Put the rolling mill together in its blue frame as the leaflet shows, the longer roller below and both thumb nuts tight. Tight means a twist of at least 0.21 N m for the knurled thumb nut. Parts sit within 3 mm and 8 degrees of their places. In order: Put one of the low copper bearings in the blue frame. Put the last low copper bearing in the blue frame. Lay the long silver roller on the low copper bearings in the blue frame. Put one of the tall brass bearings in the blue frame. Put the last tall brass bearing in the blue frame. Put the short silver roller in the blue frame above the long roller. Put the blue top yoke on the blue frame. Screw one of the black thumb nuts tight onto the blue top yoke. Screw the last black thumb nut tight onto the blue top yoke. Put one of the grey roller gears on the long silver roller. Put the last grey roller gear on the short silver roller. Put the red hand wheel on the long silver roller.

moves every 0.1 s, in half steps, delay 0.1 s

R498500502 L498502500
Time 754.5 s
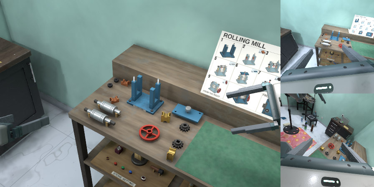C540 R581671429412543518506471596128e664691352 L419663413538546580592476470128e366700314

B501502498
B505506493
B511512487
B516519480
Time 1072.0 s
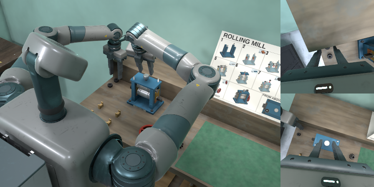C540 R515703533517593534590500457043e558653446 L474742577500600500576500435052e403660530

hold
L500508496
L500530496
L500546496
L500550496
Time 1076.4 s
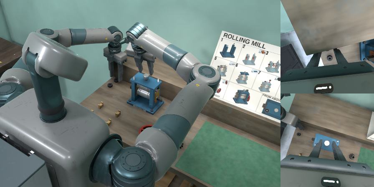C540 R515703533517593534590500457043e558653446 L475747577500600500576500435052e404663530

L500520496
hold
hold
hold
L498478496
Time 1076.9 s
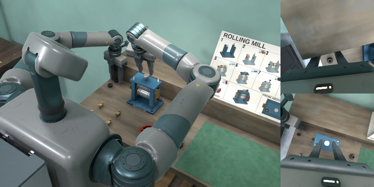C540 R515703533517593534590500457043e558653446 L475751577500600500576500435052e404665530

L498458496
L498446496e512476501
L500450494e518478501
L500466496e520484499
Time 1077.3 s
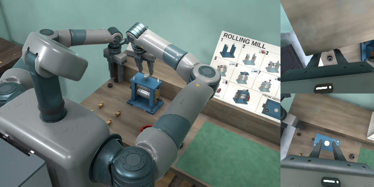C540 R515704533517593534590500457043e558653446 L475747578500600500576500435052e403662530

L500482496e520500499
Le522504499
hold
hold
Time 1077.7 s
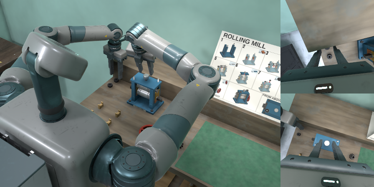C540 R515704533517593534590500457043e558653446 L475742577500600500576500435052e403660530

hold
L498520498
L498540498
L498552498
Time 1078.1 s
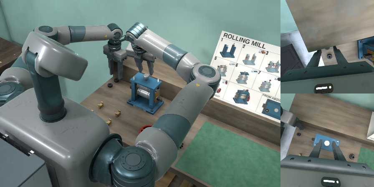C540 R515703533517593534590500457043e558652446 L475743577500600500576500435052e403660530

L498548496
L500530496
hold
hold
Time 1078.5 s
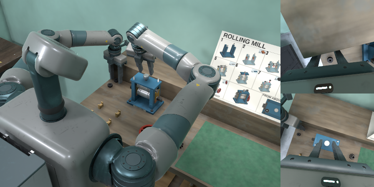C540 R515704533517593534590500457043e558652446 L475751577500600500576500435052e404664530

hold
hold
L498478496
L498458496
L498446496
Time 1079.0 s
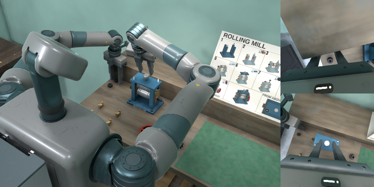C540 R515703533517593534590500457043e558652446 L475751577500600500576500435052e404664530

L500450496
L500464498
L500480498498498500500
hold
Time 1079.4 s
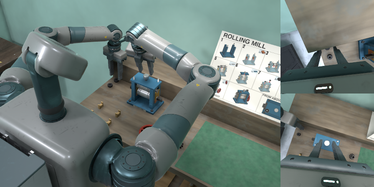C540 R515703533517593534590500457043e558652446 L475743577500600500576500435052e403660530

hold
hold
L500522494
L500542494
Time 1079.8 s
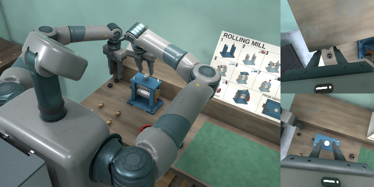C540 R515703533517593534590500457043e558652446 L475742578500600499576499435052e403660530

L502554494
L502546496
L502528496502502500500
hold
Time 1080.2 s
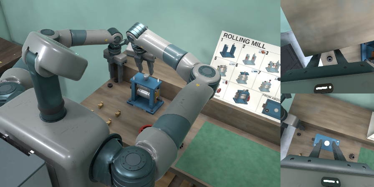C540 R515704533517593534590500457043e558652446 L475749577500600499576499435052e404664530

hold
hold
hold
L498478496
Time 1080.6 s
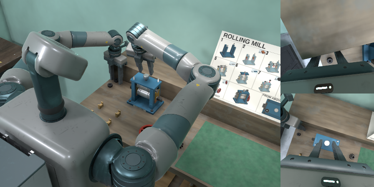C540 R515703533517593534590500457043e558652446 L475751577500600500576500435052e404665530

L498458496
L498446498
L500450498
L500466500
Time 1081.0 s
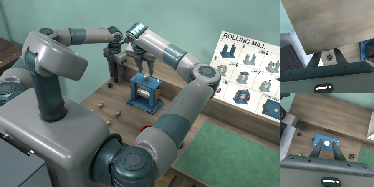C540 R515703533517593534590500457043e558652446 L475745577500600500576500435052e403662530

hold
hold
hold
hold
L498520496
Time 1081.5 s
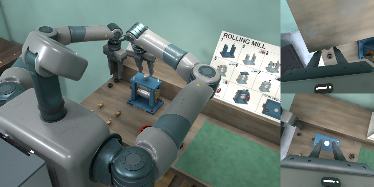C540 R515704533517593534590500457043e558652446 L475742578500600500576500435052e403660530

L498540496
L498550496
L498542494
L498526494
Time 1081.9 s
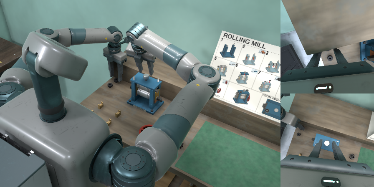C540 R515703533517593534590500457043e558652446 L475747578500600500576500435052e404663530

hold
hold
L500498496
hold
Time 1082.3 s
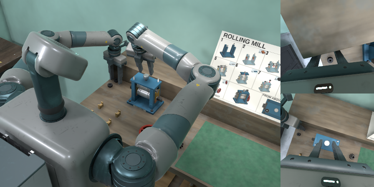C540 R515703533517593534590500457043e558652446 L474751577500600500576500435052e404665530

hold
L498478496
L498458496
L500448498500498500500
L502454498
L502468498
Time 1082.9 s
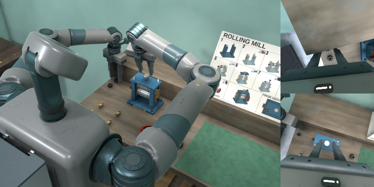C540 R515703533517593534590500457043e558652446 L474746577500600500576500435052e403662530

hold
hold
hold
hold
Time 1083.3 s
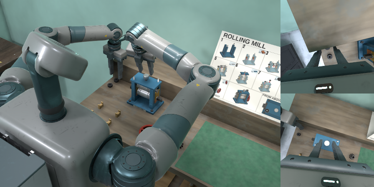C540 R515703533517593534590500457043e558652446 L475742578500600500576500435052e403660530

L500520496
L500540494
L500550494
L500542494
L500526494
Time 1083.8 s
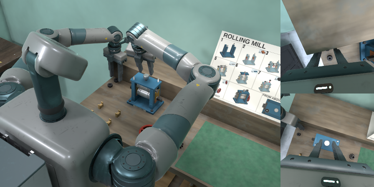C540 R515703533517593534590500457043e558652446 L475747577500600500576500435052e404663530

hold
hold
hold
L500480498
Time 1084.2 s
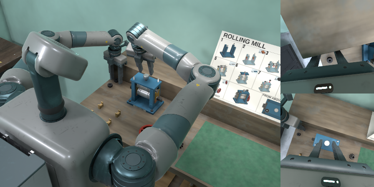C540 R515703533517593534590500457043e558652446 L475750577500600500576500435052e404665530

L500460498
L500448498502502500500
L498452498
L498468496
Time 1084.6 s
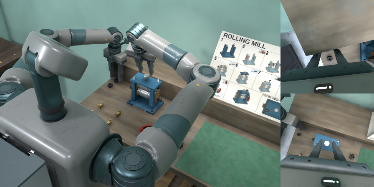C540 R515703533517593534590500457043e558652446 L475746577500600500576500435052e403662530

L498482498
hold
hold
hold
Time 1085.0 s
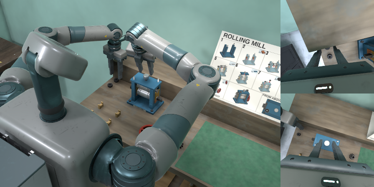C540 R515703533517593534590500457043e558652446 L475742577500600500576500434052e403660530

L500520496
L500540496
L500552496
L502544498
L500528496500500500500
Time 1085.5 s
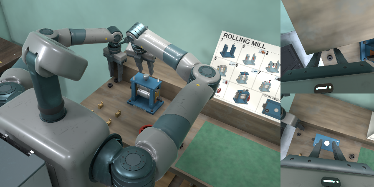C540 R515703533517593534590500457043e558652446 L475747578500600500576500435052e403663530

hold
hold
hold
L500480496e524492501
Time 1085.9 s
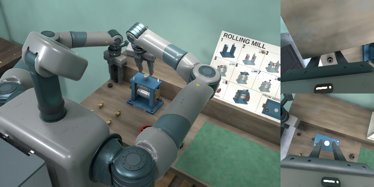C540 R515703533517593534590500457043e558652446 L475751577500600500576500435052e404665530

L500460496
L500448496
L500452494
L500468496
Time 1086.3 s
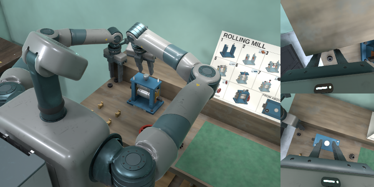C540 R515703533517593534590500457043e558652446 L475746577500600500576500435052e403662530

L500482496
hold
hold
hold
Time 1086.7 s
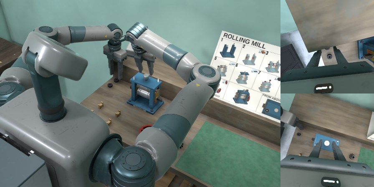C540 R515704533517593534590500457043e558652446 L475742577500600500576500435052e403660530

L498520496
L498540498
L498550498
L500544498
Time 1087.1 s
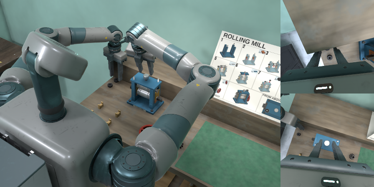C540 R515703533517593534590500457043e558652446 L475746577500600500576500435052e403661530

L502526496
hold
hold
L498500496
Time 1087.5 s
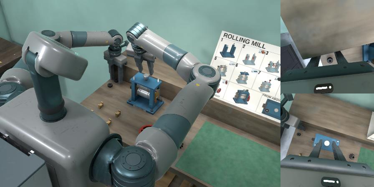C540 R515703533517593534590500457043e558652446 L475751577500600500576500435052e404664530

hold
hold
L500478496
L500458496
L500446496
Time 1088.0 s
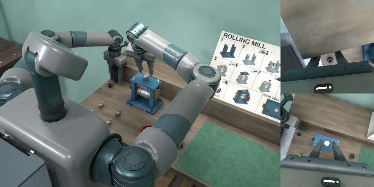C540 R515703533517593534590500457043e558652446 L475751577500600500576500435052e404664530

L498452496
L498468496
hold
hold
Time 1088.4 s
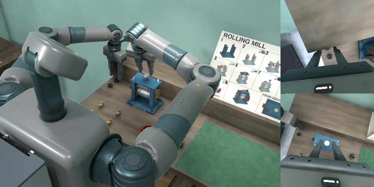C540 R515703533517593534590500457043e558652446 L475743577500600500576500435052e403660530

hold
L500518496500498500500
L500536496
L498548496
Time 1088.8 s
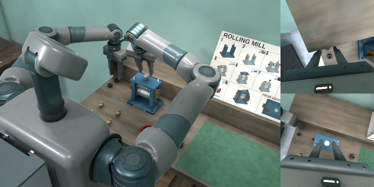C540 R515703533517593534590500457043e558652446 L475744577500600500576500435052e403660530

L498544496
L498528494
hold
L500502496
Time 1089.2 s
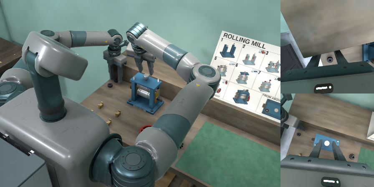C540 R515704533517593534590500457043e558652446 L474751577500600500576500435052e404664530

hold
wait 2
L500478496
L500458496
L500448498
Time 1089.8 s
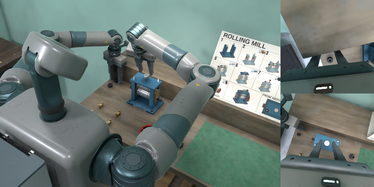C540 R515704533517593534590500457043e558652446 L474750577500600500576500435052e404664530

L502454496
L500470498
hold
L500494498
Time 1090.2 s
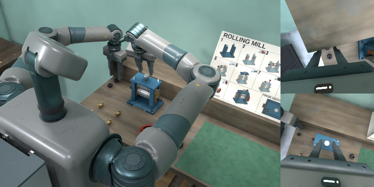C540 R515703533517593534590500457043e558652446 L475743577500600500576500435052e403661530

hold
hold
L500520496
L500540496500502502500
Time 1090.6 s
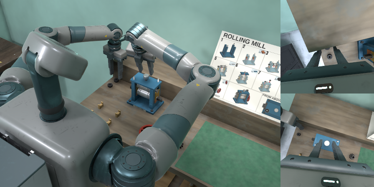C540 R515703533517593534590500457043e558652446 L475742578500600500576500435052e403660530

L500550496
L500544496
L500528496
hold
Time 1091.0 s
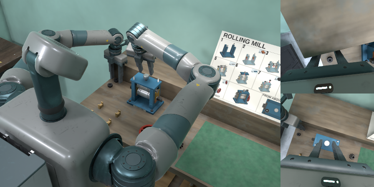C540 R515704533517593534590500457043e558652446 L475750577499600499576500435052e405664530

hold
hold
L498478498
L498458498
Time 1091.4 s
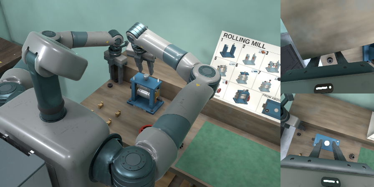C540 R515703533517593534590500457043e558652446 L475751577499600500576500435052e405665530

L498446498
L498450496
L500466496
L500480498
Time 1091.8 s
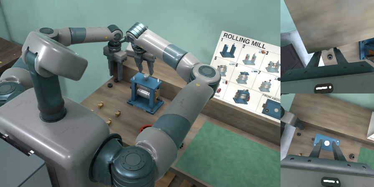C540 R515703533517593534590500457043e558652446 L475743578499600500576500435052e404661530

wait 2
L500498496
hold
L500510494502500498500
L500532492
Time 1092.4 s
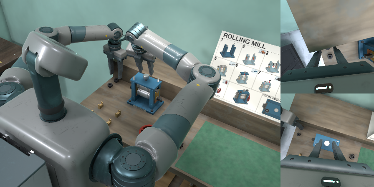C540 R515703533517593534590500457043e558652446 L475742578499600500576500435052e404660530

L500546492
L500548494
L500534496
L500520496
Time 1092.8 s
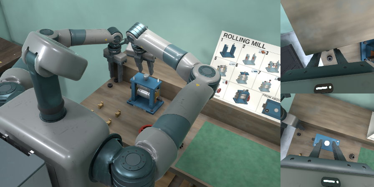C540 R515703533517593534590500457043e558652446 L475748577500600500576500435052e403664530

hold
hold
hold
L498478498
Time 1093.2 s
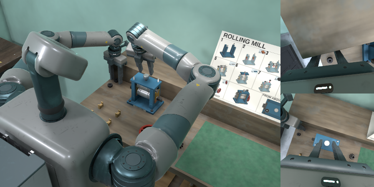C540 R515703533517593534590500457043e558652446 L475751577500600500576500435052e404665530

L498458498e516480501
L498448498
L498452496
L498468496
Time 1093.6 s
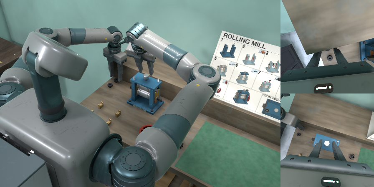C540 R515703533517593534590500457043e558652446 L475745577500600501576500435052e403662530

hold
hold
hold
L502520498500498500500
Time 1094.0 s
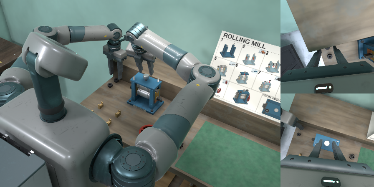C540 R515703533517593534590500457043e558652446 L474742577500600500576500435052e402660530

L502540498
L502552496
L500546494
L502528494
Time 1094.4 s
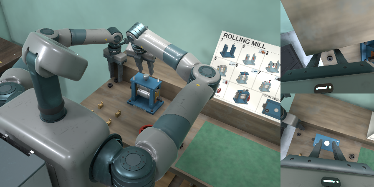C540 R515703533517593534590500457043e558652446 L475748578500600500576500435052e404662530

L500514494500500500500
hold
hold
hold
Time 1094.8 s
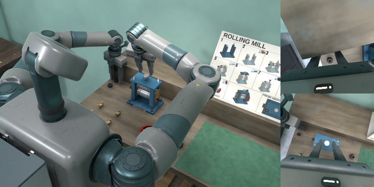C540 R515703533517593534590500457043e558652446 L475751577500600500576500435052e404664530

L500476498
L500456498
L500444498
L500450496
L500466496
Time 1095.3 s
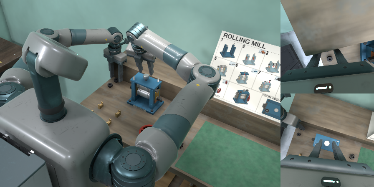C540 R515703533517593534590500457043e558652446 L475746577500600500576500435052e404662530

hold
hold
hold
L498518496500502500500
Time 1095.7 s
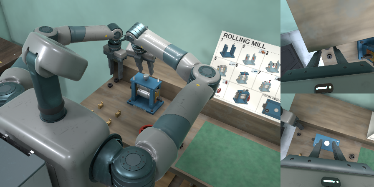C540 R515703533517593534590500457043e558652446 L475742577500600500576500435052e403660530

L498540496
L498550496
L498546496
L500528496
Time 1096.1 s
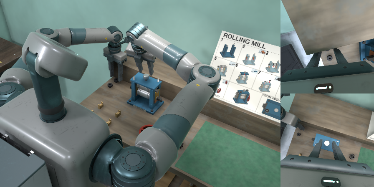C540 R515703533517593534590500457043e558652446 L475747577500600500576500435052e404663530

hold
hold
hold
L498478496
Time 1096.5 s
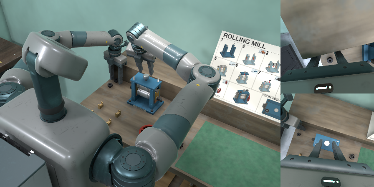C540 R515703533517593534590500457043e558652446 L475751577500600500576500435052e404665530

L498458496
L498446496
L498452496
L498468496
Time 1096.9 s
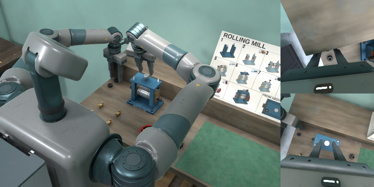C540 R515703533517593534590500457043e558652446 L475746577500600500576500435052e403662530

hold
hold
hold
L500520496
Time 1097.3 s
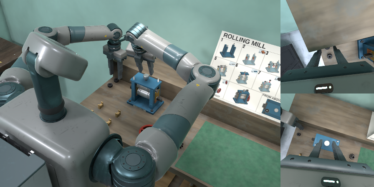C540 R515703533517593534590500457043e558652446 L475742577500600500576500435052e403660530

L500540496
L500550496
L502544496
L502528496
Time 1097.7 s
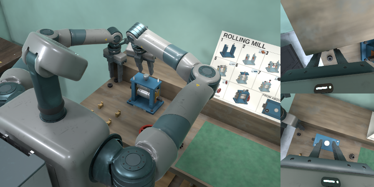C540 R515703533517593534590500457043e558652446 L475747577500600500576500435052e403663530

hold
hold
hold
L498478496
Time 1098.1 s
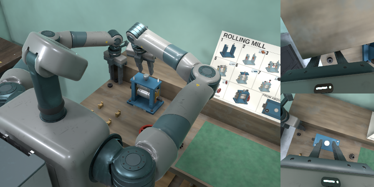C540 R515703533517593534590500457043e558652446 L475751577500600500576500435052e404665530

L498458494
L500446494
L500452494
L500468496500498502500
